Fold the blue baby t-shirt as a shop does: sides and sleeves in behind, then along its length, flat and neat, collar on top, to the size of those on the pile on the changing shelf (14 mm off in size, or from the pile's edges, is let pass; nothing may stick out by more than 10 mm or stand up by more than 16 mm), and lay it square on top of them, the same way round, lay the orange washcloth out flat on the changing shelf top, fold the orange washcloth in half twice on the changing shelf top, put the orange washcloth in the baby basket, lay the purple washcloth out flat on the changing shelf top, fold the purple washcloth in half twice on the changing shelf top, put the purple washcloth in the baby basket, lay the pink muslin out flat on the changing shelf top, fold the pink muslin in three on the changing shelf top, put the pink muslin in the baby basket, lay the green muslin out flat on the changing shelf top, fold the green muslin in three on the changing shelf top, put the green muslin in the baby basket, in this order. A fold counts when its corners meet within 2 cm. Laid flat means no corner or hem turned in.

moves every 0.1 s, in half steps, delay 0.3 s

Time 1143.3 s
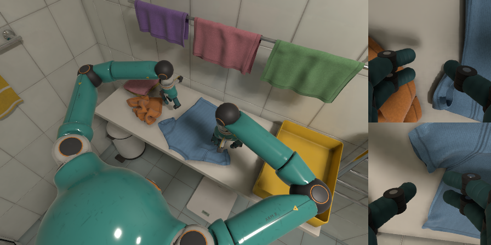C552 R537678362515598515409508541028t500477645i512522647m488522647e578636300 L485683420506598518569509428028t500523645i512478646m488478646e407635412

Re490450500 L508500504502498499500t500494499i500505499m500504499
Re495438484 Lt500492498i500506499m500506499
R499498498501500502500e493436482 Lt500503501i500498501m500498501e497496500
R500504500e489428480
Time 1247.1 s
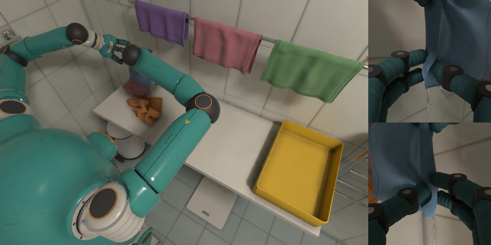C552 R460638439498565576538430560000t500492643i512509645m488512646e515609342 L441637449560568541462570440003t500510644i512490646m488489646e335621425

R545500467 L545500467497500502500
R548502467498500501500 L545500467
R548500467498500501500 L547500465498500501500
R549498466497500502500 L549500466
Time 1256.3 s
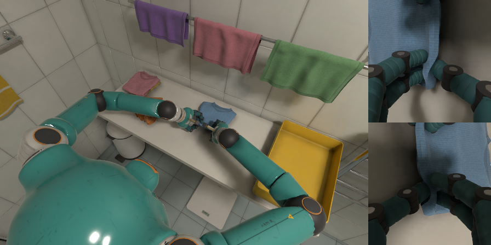C552 R533695388492574567544443569000t500492643i512507645m488511646e573639285 L514695398554578531456558431002t500509644i512491646m488490646e410654398

hold
hold
hold
R498500501
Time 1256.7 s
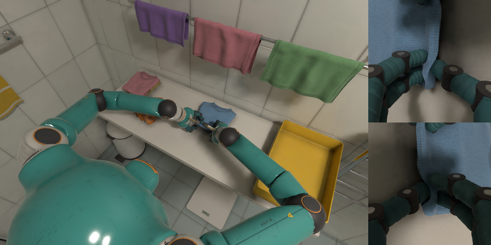C552 R533696388491575565544444570000t500492644i512507645m488511646e573639285 L514695398553579530456556430002t500509644i512491646m488490646e410654398

L498500501
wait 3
R499500498t500510495i500492497m500490496 Lt500496499i500504499m500504499
R499500498498500501500t500503498i500499499m500496498 L499500498498500501500t500501500i500499500m500500499
R499498498497500502500t500494501i500506501m500503500 Lt500506501i500495500m500496500
Rt500492502i500508502m500504501 L500498500497500502500t500506501i500494501
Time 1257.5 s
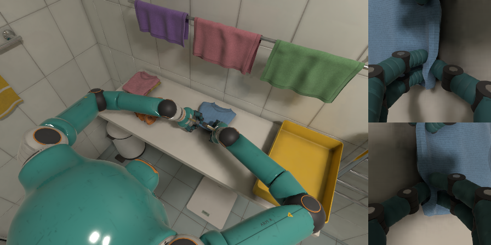C552 R533696388492575565544444570000t500492644i512507645m488511646e573639286 L514695398553579530456556430002t500509644i512491646m488490646e410654398

R500498500497500502500t500486502i500513501m500510501 L500498500t500511501i500490501m500491501
R499498498t500493501i500506500m500505500 L499496498496500501500t500505500i500495500m500495500
R499494498497500502500t500490500i500510500m500510500 L499494498496500501500t500509500i500491500m500490500
R499490498496500501500t500497500i500504500m500504500 L499490498497500502500t500503500i500497500m500496500
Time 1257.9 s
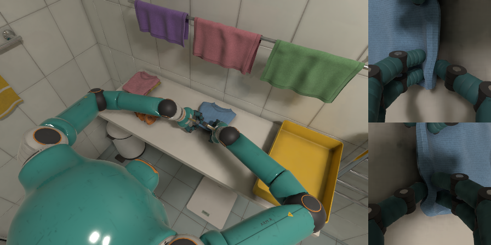C552 R532695388491576564545446571011t500486645i512513646m488514646e573638286 L514695398552581528455554429012t500515645i512486647m488486646e410653399

R499486498496498501500t500490500i500510500m500510500 L499486498497500502500t500510500i500490500m500490500
R499482498495498504500t500496500i500504500m500504500 L500482500497500502500t500503500i500496500m500496500
R502472503494500505500t500495500i500505500m500505500 L502472503494500502500t500505500i500494500m500495500
R506462511492500503500t500499500i500502500m500502500 L505462509491500505500t500501500i500498500m500498500
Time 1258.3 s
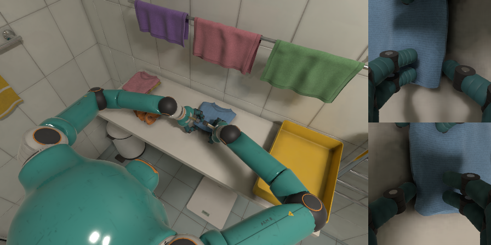C552 R532694387490577562546448572029t500476645i512522646m488522647e573637286 L513694398551582526454552428028t500523646i512478647m488478646e410653399

R509450518492500503500m500501500 L510450515492500506500t500501500
R509446518494500505500 L512446518494500505500
R507464512495500504500 L508462514494500502500
R504486505 L504486505
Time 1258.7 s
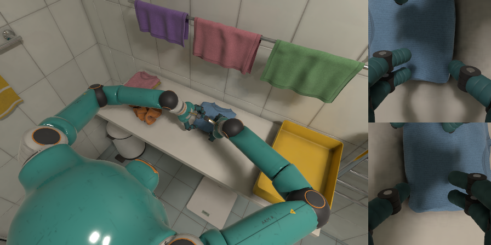C552 R533687389487580558547453575040t500471646i512528646m488528647e573630289 L514687399549585522453547425040t500529646i512472647m488472646e413646401

L500500500500500500500
hold
L500498500
R500496500 L501496502e504508502
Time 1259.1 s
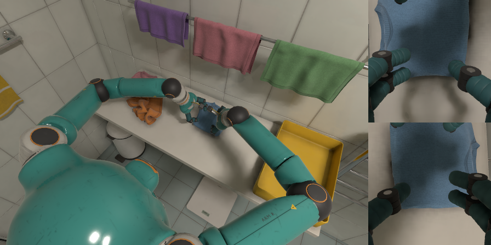C552 R534681391485581556548456576040t500471646i512528646m488528647e572628290 L515681401547586519452543424040t500529646i512472647m488472646e414643401

Re510502503 L501494502e506512508
Re514510504 Le507518515
R502496499e518516506 Le508520519
Re519522508 Le512526521
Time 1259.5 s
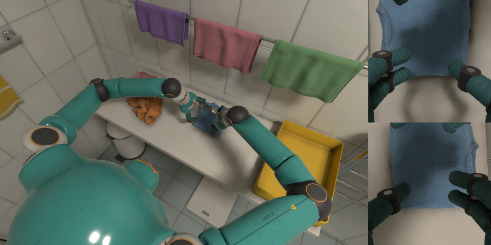C552 R534680391485581556548456576040t500471646i512528646m488528647e572628290 L516680401547586520452544424040t500529646i512472647m488472646e415644401

Re519526508 Le515528522
R501496502e517528509 Le515528522
Re515528509 L502496499e516528520
R500500500e513528510 Le517530518
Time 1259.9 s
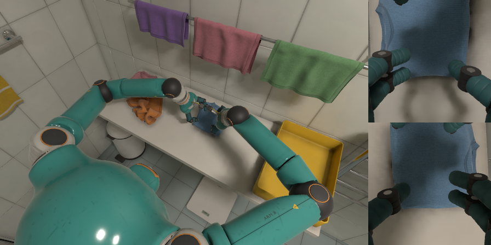C552 R534681391485581556548456576040t500471646i512528646m488528647e577633292 L515681401547586520452544424040t500529646i512472647m488472646e417650406

R500498500e511526507 L500498500e517528515
Re508526507 L500500500e514524512
R500500500e505520506 L500500500e512518508
Re504516505 L500502500e508514507
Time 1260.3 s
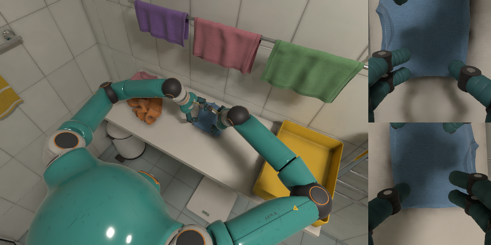C552 R534681391486581556548456576040t500471646i512528646m488528647e580639293 L516680401547586520452544424040t500529646i512472647m488472646e420657410

Le508510504
hold
hold
hold
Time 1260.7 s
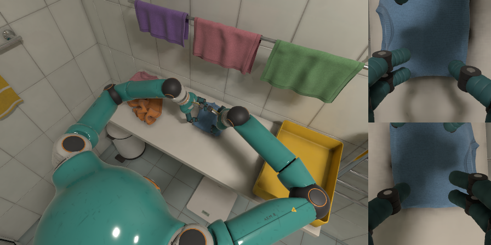C552 R534681391486581556548456576040t500471646i512528646m488528647e581643294 L515680401547586520452544424040t500529646i512472647m488472646e422660412

hold
hold
R516502520492508506500t500502500i500498500m500498500 L504502527490490500500t500499500i500501500m500502500
R534502539486518514500t500504499m500497499 L510502554479482499500t500496499i500503499
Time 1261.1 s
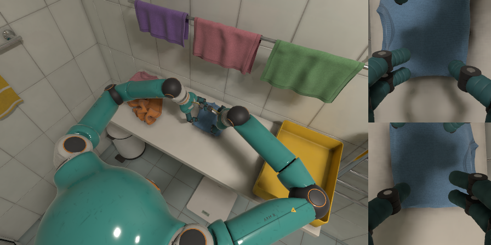C552 R534680391486581556548456576040t500471646i512528646m488528647e581643294 L515680401547586520452544424040t500529646i512472647m488472646e422660412

R541502549481524518500t500503500i500497500m500497500 L512502567474480500500t500497500i500503500m500503500
R540502547481524518500t500504499m500497499 L514502563474480500500t500497500i500503500
R538500541484522518500t500508498i500494499m500494499 L514500556474480500500t500492498i500506499m500506499
R538502538484522518500t500501500i500499500m500500501 L514504553476480502500t500499500i500501500m500501500
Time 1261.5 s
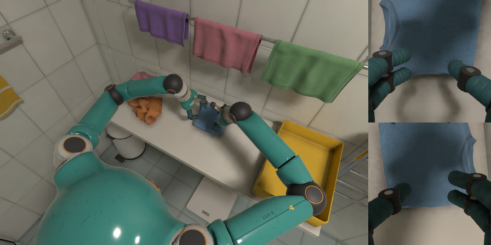C552 R538681394485583553555462575037t500472645i512527646m488527646e579643298 L516680406546587516457538418038t500528646i512473647m488473646e422660412

R537506540484516515500t500503500i500496500m500497500 L516508549478484502500t500495499i500504499m500504499
R538512541484510512500t500500502m500498501 L519512549480490503500t500500501i500502501m500502501
R537520537485506510500t500501500i500498500m500498500 L518518545481494502500t500498500i500502500m500501500
R536526535485504510500t500507498i500495499m500494499 L516526543483494504500t500494498i500505499m500505499
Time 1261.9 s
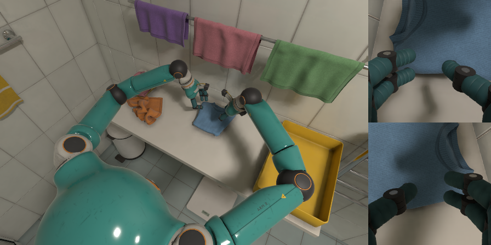C552 R547681404480588543573483567028t500478644i512523646m488523646e573643309 L520681420543590504471518406028t500522645i512478646m488477646e427659411

R535534534486504511500t500502500i500499500m500498500 L518530539483494504500t500499500i500501500m500501500
R535536531487506510500t500500501i500499500 L517532535483496504500t500496499i500504499m500504499
R523524520492504506500t500502500i500498500m500497500 L510522523488498502500t500502501i500499500m500499500
Rt500499500i500500501m500500501 L503508508t500496499i500504499m500503499
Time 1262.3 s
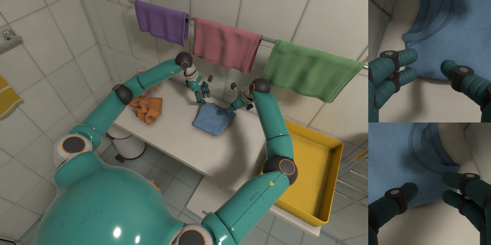C552 R554684411475590535576496565023t500480645i512520646m488520646e567644317 L523685428541591495475505403023t500519644i512480646m488479646e433658410

Rm500501500 Lt500503501i500499501m500500501
R502500499t500498501
Lm500499501
L501502502
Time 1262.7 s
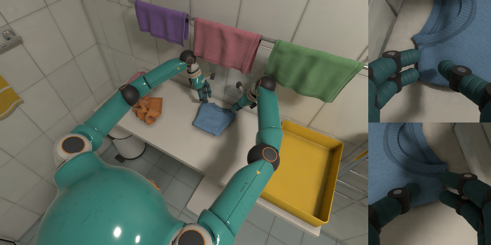C552 R558689415470591530577504564019t500482645i512518646m488518647e559645326 L526689433540591487477496403019t500517644i512482646m488481645e438657408

R500502500
R500502500
hold
hold
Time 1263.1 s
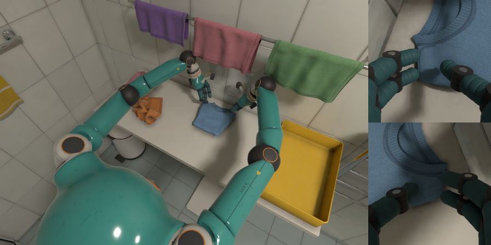C552 R559689415471591530577504563022t500480646i512519647m488519646e559645325 L526689433540591487477496403022t500520645i512482647m488481646e438657408

R502512503501498504500 L501512504494502502500
R505524506503496508500 L503522508491504505500
R506528508503494510500 L503526508489504506500
R505522506503494510500 L504520505488506504500
R500516503 L501516502
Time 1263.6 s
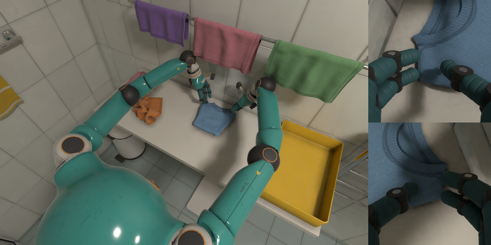C552 R559690416470590530577504564022t500480646i512519647m488519646e558646326 L526690433539591486476495403022t500520645i512482647m488481646e439657407

R500514500501498502500 L500512500
R500512500 L498512501
R500510500 L500508500
L500506500
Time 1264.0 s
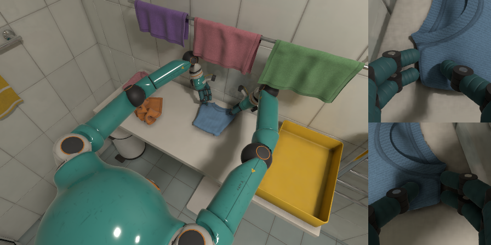C552 R559695417463587531574508567022t500480646i512519647m488519646e555649329 L527695434536591477473487405022t500520645i512482647m488481646e445656405

Rm500500501
hold
hold
Rt500501500i500498500m500499501 Lt500498500i500501500m500501500
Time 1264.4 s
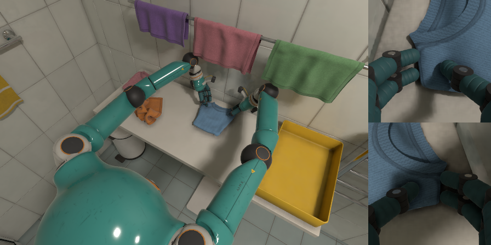C552 R559696417463587531574507567022t500480646i512519647m488519646e555649329 L527696434536591478473487404022t500520645i512482647m488481646e445657405

Rt500504499i500496499m500498500 Lt500496499i500503499m500503499
R499508498t500508497i500494498m500496499 Lt500492497i500507498m500506498
Rt500509497i500493498m500494498 L500502500t500489496i500510497m500509498
Rt500504499i500496499m500496499 Lt500492498i500507498m500506499
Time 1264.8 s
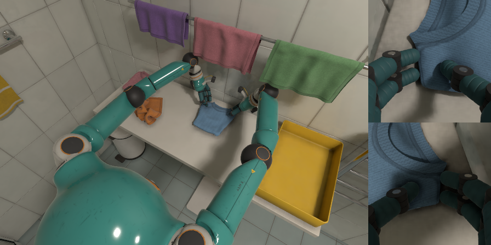C552 R559696417463587531574507567021t500480646i512519647m488518646e555649329 L527696434536591478473487404021t500520645i512482647m488482646e445657405

Rt500502500 Lt500498500i500502500m500502500
R499504498t500502500i500498500m500498500 Lt500503502i500498501m500498501
Rm500497500 L499500498
R499504498t500506498i500495499m500494499 Li500499501m500499501
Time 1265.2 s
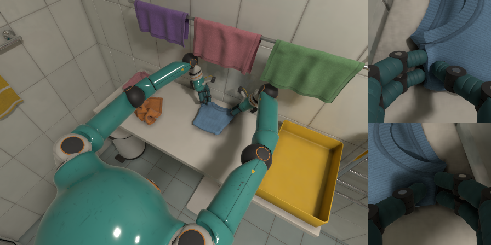C552 R559697417463587531574507567008t500488643i512512645m488514645e555649329 L527696434536591478473487404003t500509642i512491644m488489644e445657405

R498504497 L499502498
Rt500502500i500498500m500498501
Rt500498501
Rt500497502i500502501m500502502
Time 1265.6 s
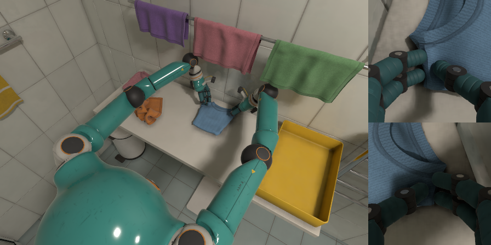C552 R559697417463587531574508567002t500491643i512510645m488511644e555649329 L527696434536591478473487404007t500512644i512489645m488487645e444657405

Lt500499500i500502500m500502500
Rt500497502i500502501 Lt500498500
Ri500502501m500503501 Li500502499m500502499
R499504498t500501500i500499500m500500501 L500502497t500497499i500502499m500503499
Rt500506498i500495499m500497500
Rt500510495i500492497m500494498
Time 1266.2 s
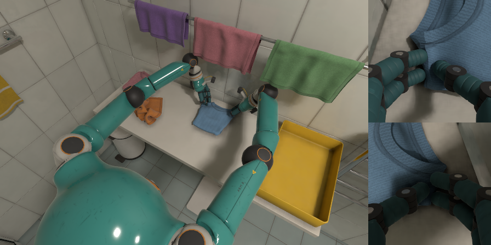C552 R559697416463587531574508567001t500491644i512509645m488509645e556650328 L526696433536591478473487404006t500512644i512490646m488489646e444657405

Rt500509496i500493497m500493498 Lt500499500i500501500
R497504500t500506497i500494498 L500500500
hold
R499502498t500505498m500497499 Li500501500
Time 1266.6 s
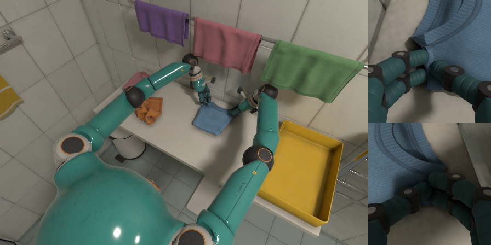C552 R559697416463587531574508567000t500496642i512505644m488506644e556650328 L526697433536591478473487404001t500509643i512491645m488491645e444658405

Lt500499500
Ri500495498
Rm500496499 Li500501500
Rt500505498 Lm500501500
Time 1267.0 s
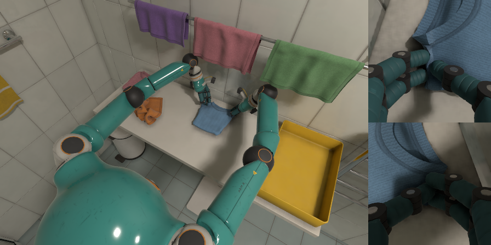C552 R559697416463587531574508567000t500497642i512504645m488504644e557650327 L526696433536591478473487404000t500509643i512492645m488491645e444658405

hold
Lt500499500i500501500
Rt500506498i500494498
Rm500496499
R500500500503504498500 L499498498504498499500t500499500i500501500m500501500
R498492497511508491500t500506497i500493497m500495499 L498492497514494492500
R497486492517510486500t500507497 L497488492523492487500
R494480489520510487500t500504498i500495498m500497499 L494484489526492484500t500498500i500501500m500502500
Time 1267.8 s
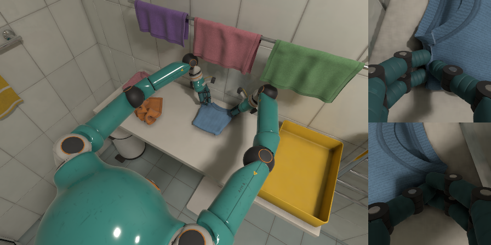C552 R559697416463587531574507567000t500498643i512504645m488503644e557650327 L526696433536591478474487404000t500508644i512493645m488492645e444658405

R491478489520510487500t500501500i500497499m500500501 L494480489524492486500
R491476489517508489500i500498500 L494478489520494487500i500502500e458518508
R491476489513506490500i500497499m500499499 L494478487517496489500t500498499m500502500
R491474489511506491500t500504499i500495499m500497499 L494476487515494490500i500503499
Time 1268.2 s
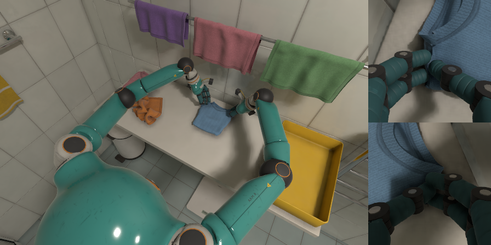C552 R558694414476585546579490560000t500497643i512504645m488504645e570651314 L526693432546589498480508402000t500507644i512493645m488493645e430663409

R490470487511506491500t500505498i500494498m500496498 L494474487515494490500
R489472486511504491500t500506497i500493497m500495498 L494472487515496490500m500502499
R490474487509504493500t500508496i500492496m500494497 L494474487512496493500
R495486494t500509496i500491496m500493497 L495486494508498497500
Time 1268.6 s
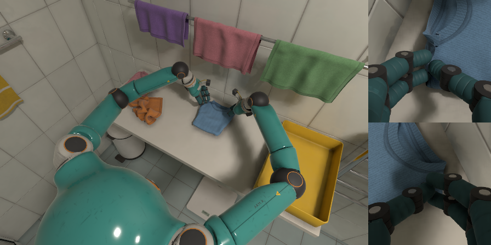C552 R556688412485582555581479555000t500497644i512504646m488504645e574649307 L524688429553584511485522404000t500507644i512494645m488493646e424665411

Rt500509496
R500502500500500500500
Rm500493497
hold
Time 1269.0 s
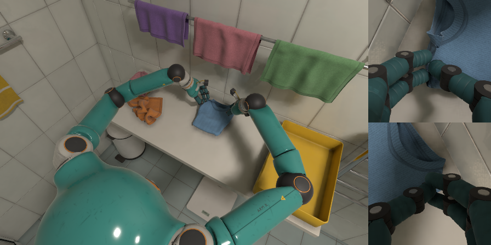C552 R555685411489580558581473553000t500498644i512503646m488503645e576647304 L523684428556581517488528405000t500507644i512494645m488493645e421664411

R500502503t500508496
R502508509495498504500t500502498i500497498m500498499
R503514513491496507500t500495501i500503500m500504501
R504516515488494507500t500486502i500512501m500512501
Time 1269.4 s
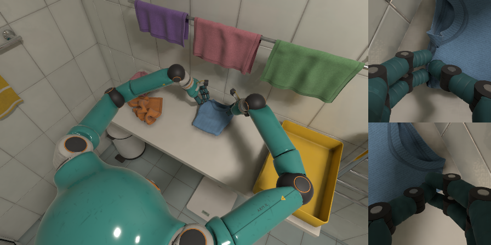C552 R555685411489580558581473552000t500498644i512503646m488503645e576647304 L523684428556581517488528405000t500507644i512494645m488493645e421664411

R502518516489494506500t500491502i500507501m500507501
R502518516491494507500t500486501i500513501m500513501
R504518515489496509500i500509500
R505520516485494507500m500507500
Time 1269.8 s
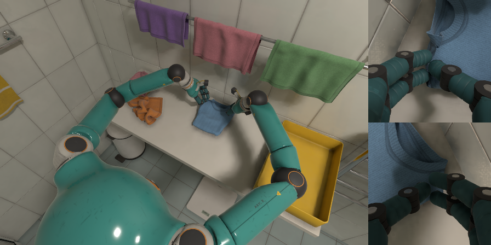C552 R555688413483584552580481557003t500490645i512510646m488510646e574648308 L524684428556581517488528405000t500507644i512494645m488493645e421664411

R505524516483492508500
R504524515483492508500
R503522510485494507500
R499516506
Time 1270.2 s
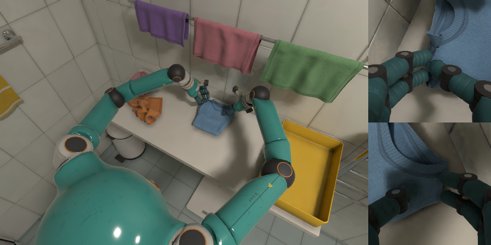C552 R556693417474587542578493562023t500479646i512520647m488519647e566650319 L524684428556581517488528405000t500507644i512494645m488493645e421664411

R501514502497500500500
R502512499
R500510500
hold
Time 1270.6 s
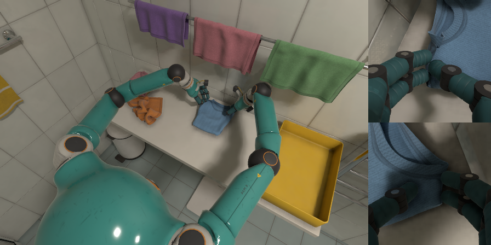C552 R556696418470589535576500565024t500479646i512520647m488520647e560650325 L523684428556581517488528405000t500507644i512494645m488493645e421664411

hold
Rt500502500i500498500m500499500
Rt500504499i500497499m500498499
Rt500509497i500494498m500494498
Rt500512495i500491497m500491497
R500506497t500509497m500492498
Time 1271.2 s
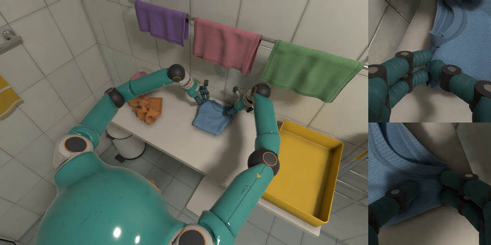C552 R556697418471589535576500565023t500479645i512519647m488520646e560650325 L523684428556581517488528405000t500507644i512494645m488493645e421664411

Rt500506498i500494499m500493499
Rt500503500
hold
hold
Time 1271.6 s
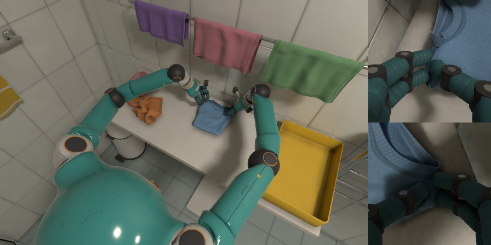C552 R556697418471589535576500565004t500491641i512511644m488512644e560650324 L523684428556581517488528405000t500507644i512494645m488493645e421664411

R497502500t500501501m500498501
Rt500503500i500497500m500497500
R499504498m500497500
R499504498m500496499
Rt500503499i500498499
Rt500502500i500499500m500496500
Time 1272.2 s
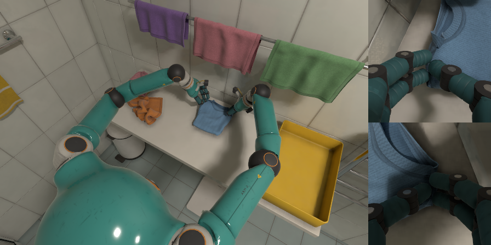C552 R556697418471589535576500565000t500494642i512507644m488509644e560650324 L524684428556581517488528405000t500507644i512494645m488493645e421664411

R499504498t500504499i500497500m500495499
Rt500505498i500496499m500494498
R496506498
Rm500493498
Rt500505498i500496499
hold
